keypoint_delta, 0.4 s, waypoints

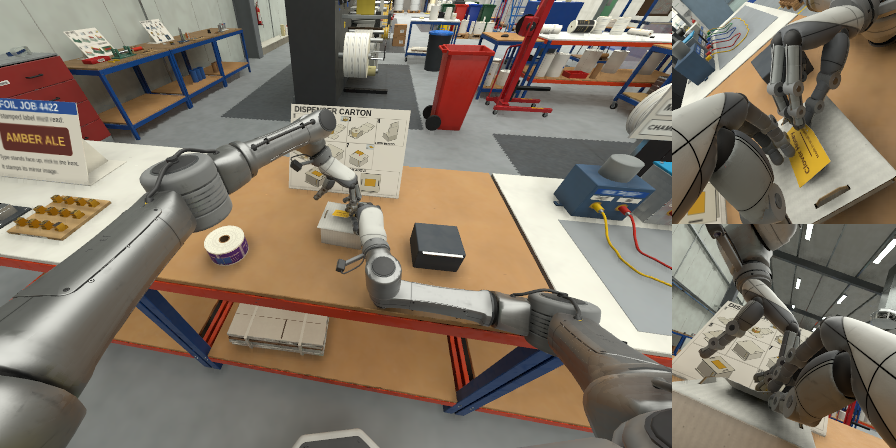R 54 478 531, -21 57 79, 11 -79 60, 0, tips 17 41 134, 26 55 135, 7 52 135, -11 47 61. L 16 481 584, -1 100 0, -97 -1 24, 87, tips 6 31 123, 25 -72 136, 6 -72 136, -10 -56 129. Base. Camera 1428, 0 69 72, 100 0 0

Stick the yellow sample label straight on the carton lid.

R500499499t501508497i499496498m499495497r500500500 L500505500495500501504500499t500501499i500500500m500500500r500500500 B500500500
